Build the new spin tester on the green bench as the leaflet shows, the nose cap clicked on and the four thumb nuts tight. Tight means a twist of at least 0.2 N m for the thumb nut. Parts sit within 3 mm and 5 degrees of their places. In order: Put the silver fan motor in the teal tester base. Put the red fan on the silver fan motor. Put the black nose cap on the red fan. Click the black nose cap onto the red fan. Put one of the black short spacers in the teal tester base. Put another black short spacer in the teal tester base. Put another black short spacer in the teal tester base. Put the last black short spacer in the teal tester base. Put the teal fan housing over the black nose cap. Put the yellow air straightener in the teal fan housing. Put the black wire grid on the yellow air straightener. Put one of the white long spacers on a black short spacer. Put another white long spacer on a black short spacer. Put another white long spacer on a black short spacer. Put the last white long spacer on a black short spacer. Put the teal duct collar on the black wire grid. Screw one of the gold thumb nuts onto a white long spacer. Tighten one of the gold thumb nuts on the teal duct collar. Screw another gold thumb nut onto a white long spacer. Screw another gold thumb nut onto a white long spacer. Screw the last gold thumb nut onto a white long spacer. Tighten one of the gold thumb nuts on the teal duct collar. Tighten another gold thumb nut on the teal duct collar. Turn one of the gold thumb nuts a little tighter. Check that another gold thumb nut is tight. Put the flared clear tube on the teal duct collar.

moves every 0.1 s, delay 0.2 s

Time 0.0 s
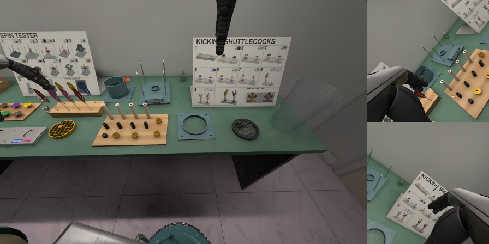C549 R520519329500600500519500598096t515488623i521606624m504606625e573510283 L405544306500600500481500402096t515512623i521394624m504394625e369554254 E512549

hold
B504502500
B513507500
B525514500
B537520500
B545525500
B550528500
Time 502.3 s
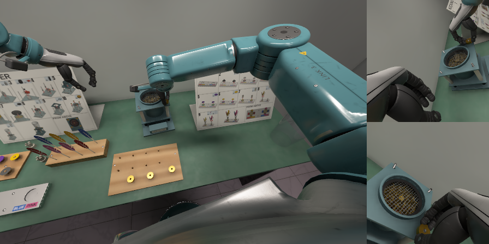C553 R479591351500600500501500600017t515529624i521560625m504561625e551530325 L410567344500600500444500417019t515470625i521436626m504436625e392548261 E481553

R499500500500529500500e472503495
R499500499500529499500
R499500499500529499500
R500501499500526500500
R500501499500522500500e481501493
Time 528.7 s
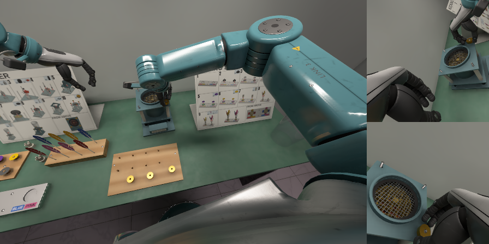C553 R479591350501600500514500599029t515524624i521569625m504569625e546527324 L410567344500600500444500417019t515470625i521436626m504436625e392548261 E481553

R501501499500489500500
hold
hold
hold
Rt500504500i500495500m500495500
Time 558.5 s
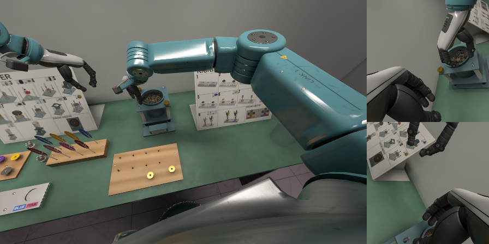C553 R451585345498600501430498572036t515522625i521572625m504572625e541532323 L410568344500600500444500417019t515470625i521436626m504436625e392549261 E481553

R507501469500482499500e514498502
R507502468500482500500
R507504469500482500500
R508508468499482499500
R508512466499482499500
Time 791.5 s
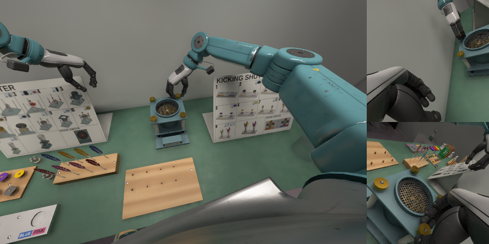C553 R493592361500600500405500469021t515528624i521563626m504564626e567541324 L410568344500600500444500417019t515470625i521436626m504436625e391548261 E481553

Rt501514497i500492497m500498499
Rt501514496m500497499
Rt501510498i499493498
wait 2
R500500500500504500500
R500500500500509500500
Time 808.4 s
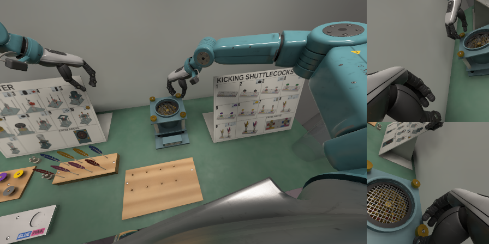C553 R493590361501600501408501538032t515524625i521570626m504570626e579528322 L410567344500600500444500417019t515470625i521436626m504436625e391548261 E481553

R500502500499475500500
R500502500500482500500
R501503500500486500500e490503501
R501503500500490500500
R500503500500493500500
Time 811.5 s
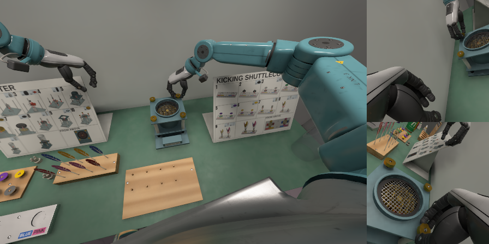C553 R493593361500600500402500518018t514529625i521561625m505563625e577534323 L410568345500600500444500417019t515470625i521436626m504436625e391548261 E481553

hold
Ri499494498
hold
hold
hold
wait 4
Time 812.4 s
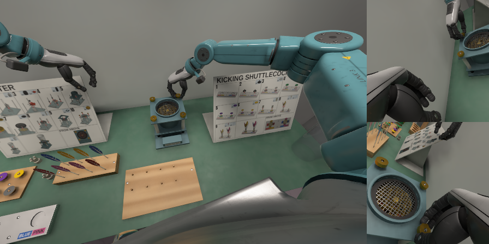C553 R493592361500600500403500526017t515530625i521561625m505563625e578532322 L410568344500600500444500417019t515470625i521436626m504436625e391548261 E481553

hold
hold
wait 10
R501500501500508500500
R501500501500517500500
R501500501501520500500t502513497i499493498m499495498
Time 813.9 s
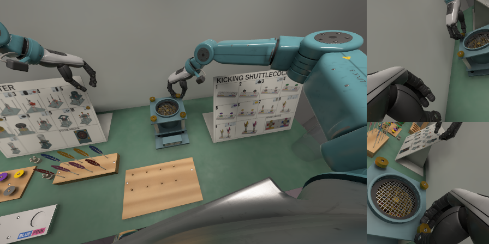C553 R493592361500600500404500527017t515530625i521561625m505563625e578532322 L410568344500600500444500417019t515470625i521436626m504436625e391548261 E481553

R500500501501520500500t502514496i499491497m499494498
R501500501500520500500t502515496i499490497
R501500501500519500500t501516495
R501500501500512500500
Rm501494497
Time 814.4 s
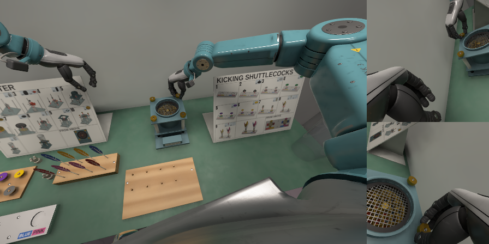C553 R493592361500600500419500558017t516531625i521562625m503563625e578527322 L410568344500600500444500417019t515470625i521436626m504436625e391548261 E481553

R501500501500501500500
hold
hold
hold
hold
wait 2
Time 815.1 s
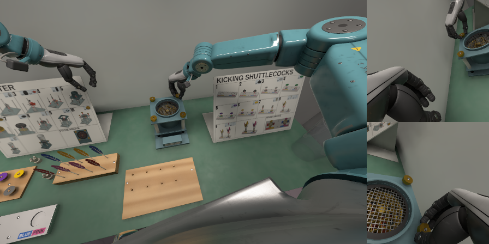C553 R493592361500600500423500564017t516531624i521562626m504563625e578526322 L410568344500600500444500417019t515470625i521436626m504436625e391548261 E481553

hold
Rt500515495
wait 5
R501500501500508500500
R501500501500516500500e494495501
R501500501500519500500
R501500501500520499500
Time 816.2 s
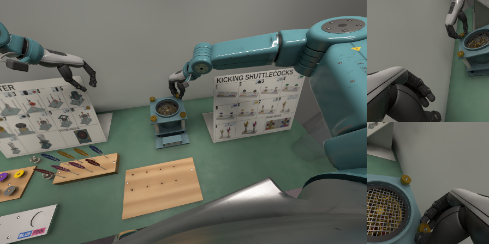C553 R493592361500600500429500570017t516531624i521562626m504563625e578526322 L410568344500600500444500417019t515470625i521436626m504436625e391548261 E481553

R501500501500520499500
R501500501500519500500t499515496
R502500501500512500500
hold
R502500500500501499500
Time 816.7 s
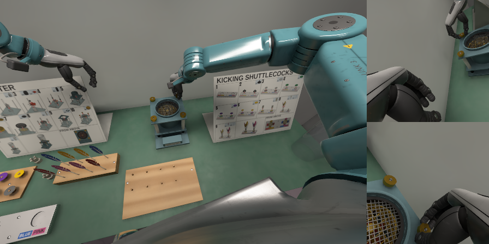C553 R493592361500600500456500590017t515531624i521562625m504563625e573525323 L410568344500600500444500417019t515470625i521436626m504436625e392548261 E481553

hold
hold
R502500501500508499500
R502500501500516499500
R502500501500520500500e486497502
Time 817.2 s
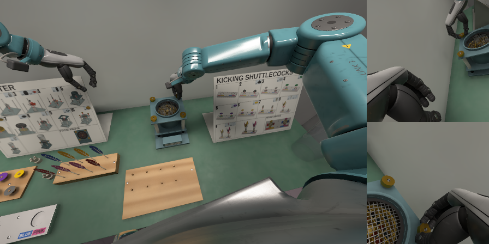C553 R493592361500600500459500591017t515531625i521562626m504563625e573525323 L410568344500600500444500417019t515470625i521436626m504436625e392548261 E481553

R503500501500520500500
R503500501500520499500
R503500500500519499500
R503500500500513499500
Rt502515495
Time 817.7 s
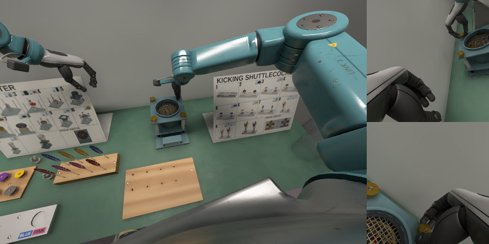C553 R492592362500600500492500600017t514531625i521561625m504563625e566525324 L410568344500600500444500417019t515470625i521436626m504436625e392548261 E481553

hold
hold
R503500500500509499500
R503500500500517499500
R503500500499520500500
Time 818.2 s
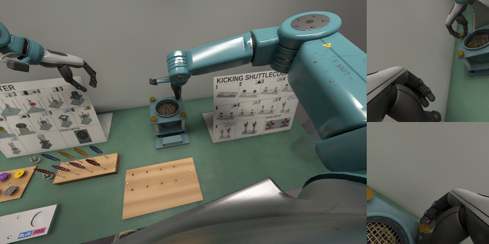C553 R492592362500600501501499600017t514531624i521561625m504563625e563525324 L410568344500600500444500417019t515470625i521436626m504436625e392548261 E481553

R503500500499520500500e483499500
R503500499500520499500
R503500499500519499500t504515496
R503500499499513499500
hold
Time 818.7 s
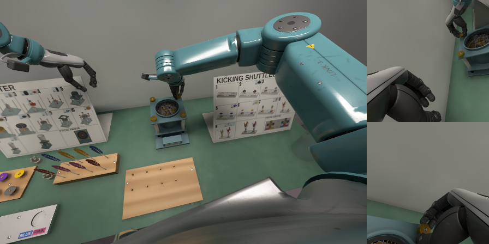C553 R492593362500600501535499594017t513530624i521561625m504564625e555526325 L410568344500600500444500417019t515470625i521436626m504436625e392548261 E481553

hold
Rt505519494i499490496m500492497
Rt506522493i499488495m500491497
hold
Rt506522492
Rm501491496
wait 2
R503500499500506500500
R503500499500512500500
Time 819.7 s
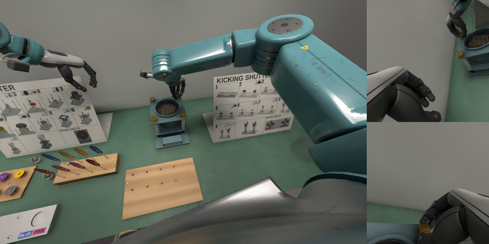C553 R492593362500600501542499591016t514531624i522560625m504563625e552527324 L410568344500600500444500417019t515470625i521436626m504436625e392548261 E481553

R503500499499514499500
R503500499499514499500
R503501498499514499500
R504501498499514500500t507522493
R503501498499509500500
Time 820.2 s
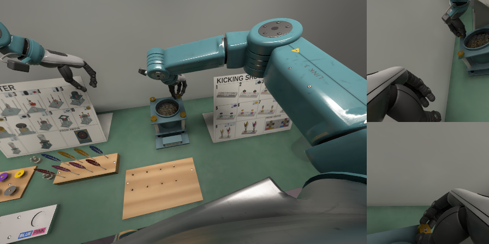C553 R492593362500600501559499581016t514531624i522559625m504563625e547528324 L410568344500600500444500417019t515470625i521436626m504436625e392548261 E481553

hold
R503501498499501499500
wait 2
Rt509529488i498484493m500488495
Rt509530487i498483493m500487495
Rt509531487
hold
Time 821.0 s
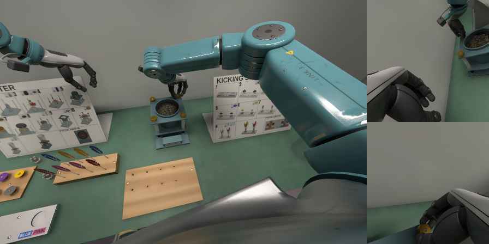C553 R492593362500600501566500575016t514531624i522559624m504563625e545529324 L410568344500600500444500417019t515470625i521436626m504436625e392548261 E481553

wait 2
R503500498499507499500
R503500498499512499500e490500498
R503501498499515500500
R503500498499515500500
R503500498499515499500
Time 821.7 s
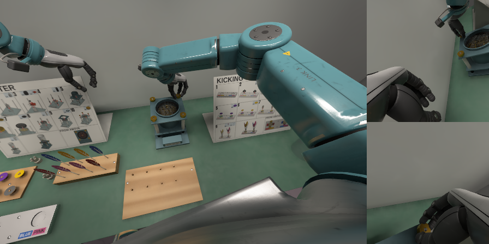C553 R492593362500600501572499569015t514531624i523559625m503562625e542529323 L410568344500600500444500417019t515470625i521436626m504436625e392548261 E481553

R503500497499515499500
Rt511530487
R503500497499504500500
hold
hold
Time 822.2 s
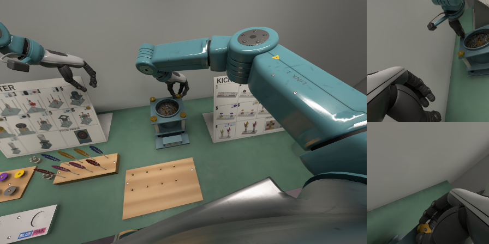C553 R493593362500600501586500551015t513531624i523559625m503562625e537531322 L410568344500600500444500417019t515470625i521436626m504436625e392548261 E481553

Rt509523492i497487495m501491497
Rt503508498i499495499m500497499
Rt500499500i500501500m500501500
R503501497t500499500i500501500
Rt500499500i500502500m500502500
Rt500499500i500501500m500503500
Rt500496499i500505499m500506500
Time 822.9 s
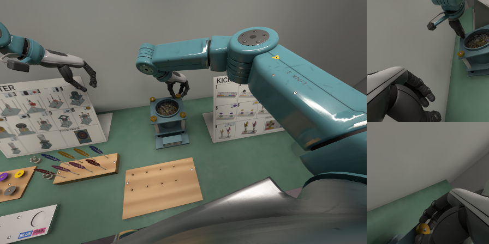C553 R493593362500600501586500550020t514528625i524561625m503563625e537531322 L410568344500600500444500417019t515470625i521436626m504436625e391548261 E481553

Ri499506499m500504500
Rt501498500i498506500m501502500
Rt501500500i498503501
hold
hold
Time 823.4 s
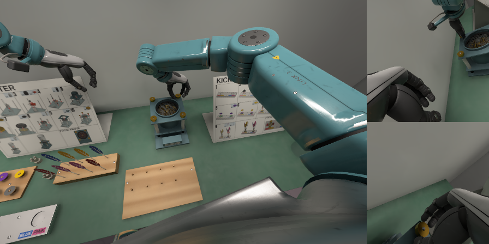C553 R493593361500600500586500550030t514524624i523568625m504569625e537531322 L410568345500600500444500417019t515470625i521436626m504436625e391548261 E481553

hold
Rm500501500
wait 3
R500498500500497500500
R499497501500494500500
R499496501500488500500
R499496501500482500500
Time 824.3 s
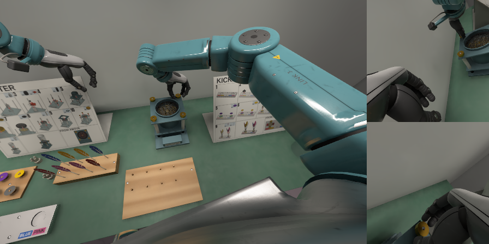C553 R493592361500600500585500553030t515524624i521569626m504570625e538531322 L410568345500600500444500417019t515470625i521436626m504436625e391548261 E481553

R500497501500472500500e523488504
R500499500500464500500
R500500499500459500500
R500500499500458500500
R500499499500458500500e538493500
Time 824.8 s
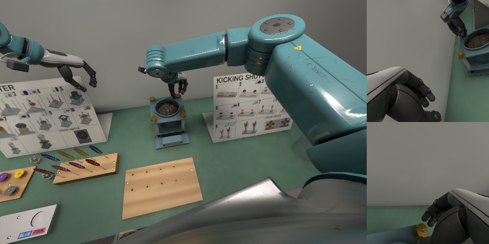C553 R493591362500600500551500586030t515524624i521569626m504570625e547527324 L410568344500600500444500417019t515470625i521436626m504436625e391548261 E481553

R500500499500458500500
R500500499499458500500
R501500499499459500500e534500495
R501500500499459500500
R500500500500458501500
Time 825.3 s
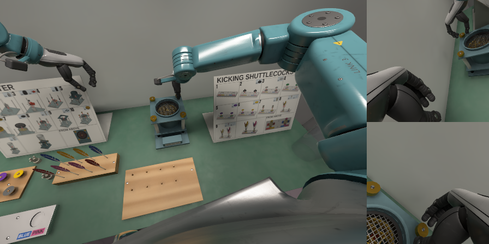C553 R493590361501600500476500597030t515524624i521569626m504570625e567524324 L410567344500600500444500417019t515470625i521436626m504436625e391548261 E481553

R500501500499459501500
R501500500499462500500e512502497
R501501501500469500500
R500502501500476500500
R500503501500482500500
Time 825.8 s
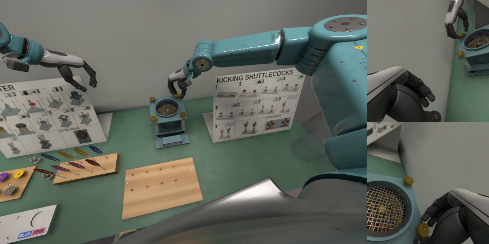C553 R493591361501600500418501557030t515524624i521569626m504570625e578526322 L410568344500600500444500417019t515470625i521436626m504436625e391548261 E481553

R500502501500486501500
R500502501500490500500
R500503500500493500500
R499502500500496500500
hold
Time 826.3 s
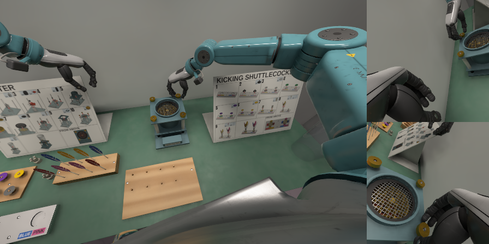C553 R493592361500600501406500533030t515524624i521569626m504570625e578530322 L410568344500600500444500417019t515470625i521436626m504436625e391548261 E481553

hold
Ri500498500m500498500
Rt500504501i500494500m500495500
Rm500495500
Rt500505500i500494500m500495500
Rt500506500i500494500m500495500
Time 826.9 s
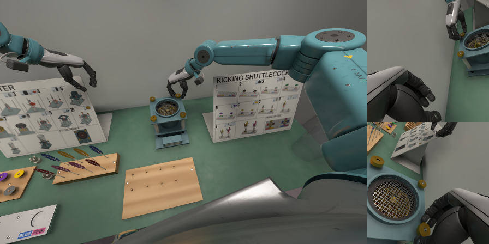C553 R493592361500600501405500531025t515526625i521566626m504566626e578531322 L410568344500600500444500417019t515470625i521436626m504436625e391548261 E481553

Rt500501500i500499500m500495500
Rt501503499i500496499m500499499
Rt501511496i499492497m500498498
Rt502516496i499489497m500496498
Rt501515496i499490497
hold
Rt502515496i499489496
R500500501500502500500
R500499501500508500500t502516495m500495498
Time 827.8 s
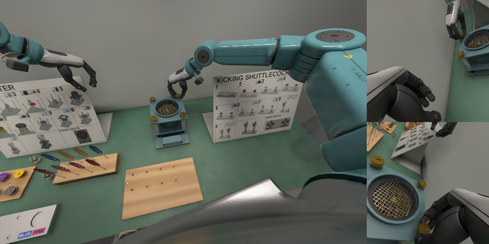C553 R493592361500600501405500531018t514529624i521562626m504562625e578531322 L410568344500600500444500417019t515470625i521436626m504436625e391548261 E481553

R500499500500513500500e500489499
R500499500500514500500
R500499501500512500500
Rt504517495i499489496
Rt505519495i499488496m501494498
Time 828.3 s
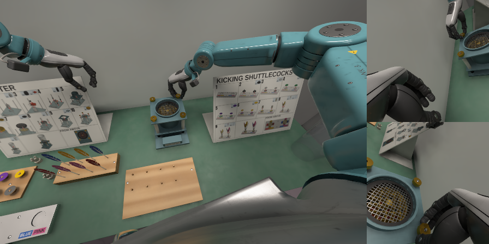C553 R493593362500600500411500546018t513529624i521561625m504562625e578528322 L410568345500600500444500417019t515470625i521436626m504436625e391548261 E481553

Rt505520494
hold
Rt504521493i499487495m500493497
Rt504529488i499481492m500490495
Rt504530488i499480492m500489495
Rt503530488
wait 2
R501500502500506500500
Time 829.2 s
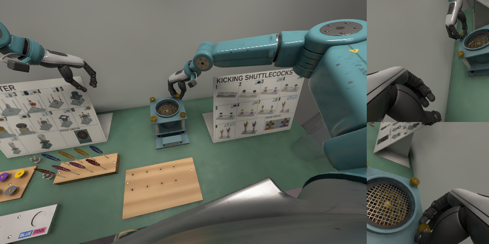C553 R492593361500600500413500549015t517531624i523560625m504562625e578528322 L410568345500600500444500417019t515470625i521436626m504436625e391548261 E481553

R501500502500512500500
R501499502501515500500
R502499502501515500500e497493500
R502499502500514500500
R502500503500514500500
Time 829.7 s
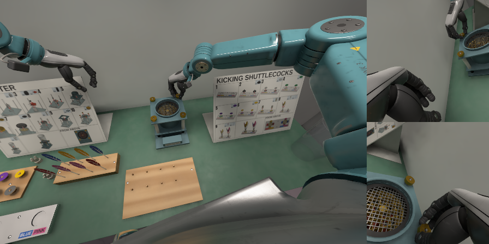C553 R492593361500600500422500563015t515531624i523558625m504562625e578526322 L410568345500600500444500417019t515470625i521436626m504436625e391548261 E481553

Rm501487495
R503499503501504499500
hold
hold
Rt505523492i497488495m500489496
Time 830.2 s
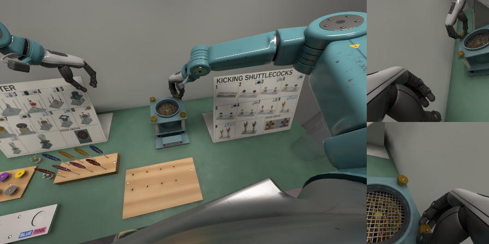C553 R492593361500600501433500574015t513531624i523558625m504563626e576525322 L410568345500600500444500417019t515470625i521436626m504436625e392548261 E481553

Rt502508498i499496499m500496499
Rt500499500i501500500m500501500
R503500503t500499500i501501500m500501500
Rt500499500i500501500m500502500
Rt500499499i499501499m500502499
Rt500497499i500503499m500504499
Rt500497499i500503499m500502500
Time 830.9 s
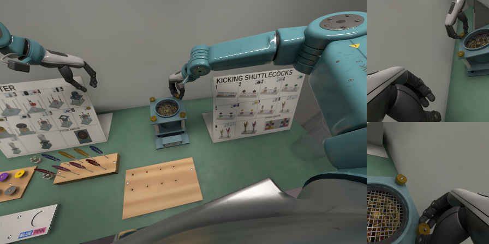C553 R493593362500600501433499574020t513528624i524561626m504565626e576525322 L410568345500600500444500417019t515470625i521436626m504436625e391548261 E481553

hold
Rt500499500
hold
Ri500499501
Ri500499500
Ri500499500
hold
hold
R500500499
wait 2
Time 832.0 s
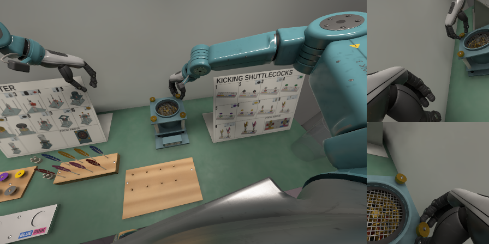C553 R493593362501600501433500574026t513525623i524564625m504568626e576525322 L410568345500600500444500417019t515470625i521436626m504436625e391548261 E481553

hold
Rt502504501i497497501m500494500
hold
Ri498501500m500494499
R500501500499500500500t501505500m500499499
Rt501501500i500496499m500498499
Rt502514496i499486497m500494498
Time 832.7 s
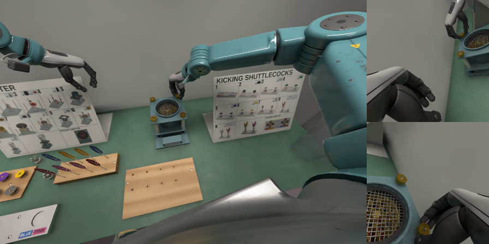C553 R493593362500600501433500574021t514528624i521563626m504564626e576525322 L410568345500600500444500417019t515470625i521436626m504436625e391548261 E481553

Rt503526490i499478493m500489496
Rt504535484i498474489m500486494
Rt503529488i498480491m500489495
Rt502524491i497483493m501491496
hold
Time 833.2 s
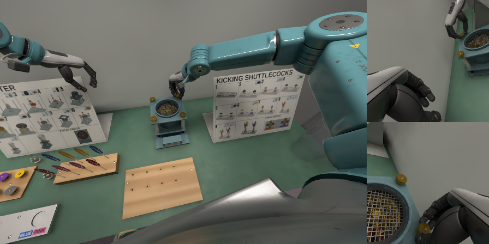C553 R493593362500600500433500574015t515531624i523560626m504562625e576525322 L410568345500600500444500417019t515470625i521436626m504436625e391548261 E481553

Rt503527489i498481492m502490496
Rt503524491i497483493m501491496
R500500500500501500500
R500500500500506500500t503526490i497482493m500490496
R501500501500512500500t504529488i499480491m501488495
R501500501500516500500t505533486i499478490m501487495
R501500501501517500500t506534484i497477489m501487494
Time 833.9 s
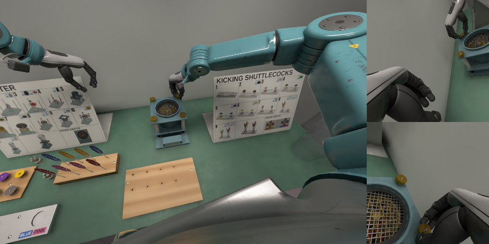C553 R492593362500600500435500576016t514531624i521560625m503562625e576525323 L410568345500600500444500417019t515470625i521436626m504436625e391548261 E481553

R500500500501516500500i494480490m501487494e490497502
R500500501500515500500t508533485
R502500502500510499500
R503499502t513533485i497481491m501484493
hold
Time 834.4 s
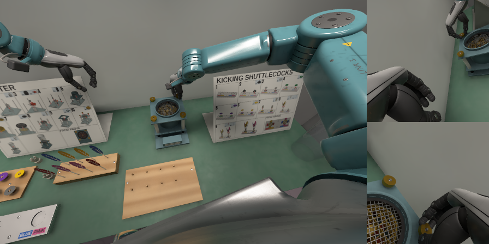C553 R492593361500600501459499591013t508532623i523557624m503564626e572524323 L410568344500600500444500417019t515470625i521436626m504436625e392548261 E481553

hold
R505500502500501500500t517534484
hold
hold
Rt510519495i501490497m502492497
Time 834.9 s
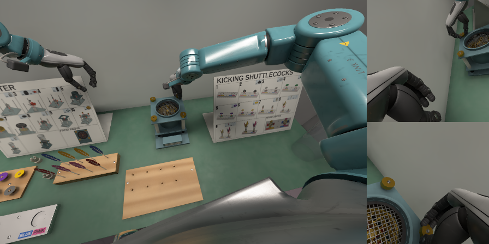C553 R492593361500600501461499592014t506531623i519557624m502564626e571524323 L410568344500600500444500417019t515470625i521436626m504436625e392548261 E481553

Rt499500500i500499500m500499500
Rt500499500i499501500m500501500
Rt500498500i499501500m500501500
Rt501498500i499501500m500502500
Rt501498500i499502500m500503500
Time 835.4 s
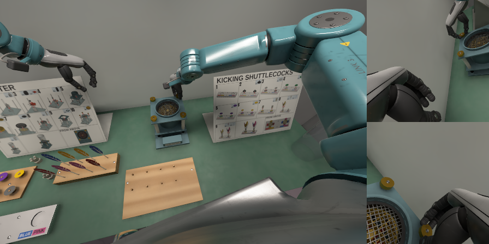C553 R492593361500600501462499592018t506529623i520559625m502565626e571524323 L410568344500600500444500417019t515470625i521436626m504436625e392548261 E481553

Rt504495500i499508499m501506499
Rt506496501i500509500m501504499
Rt506498501i501508500m501501500
Rt504500501i501503501m501498500
Rt503501500i501500500
